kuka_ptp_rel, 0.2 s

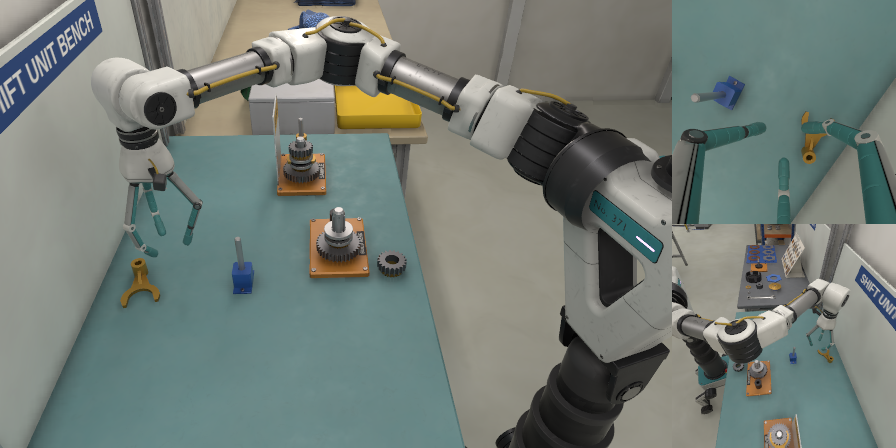R joints 113 52 -107 81 102 -91 43, 655 -409 119, -1 1 -100, 96 -27 -1, 54, tips 0 -34 199, 29 17 200, -28 16 200. Torso joints 301. Base. Camera 577 373 723, -24 -75 -62, -95 30 0

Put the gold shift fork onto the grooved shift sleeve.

PTP_REL {A1 -4.28, A2 -5.05, A3 0.57, A4 -13.00, A5 -0.09, A6 0.91, A7 -1.55}
GRIP(54.2)
SET_torso({t1 1.0})
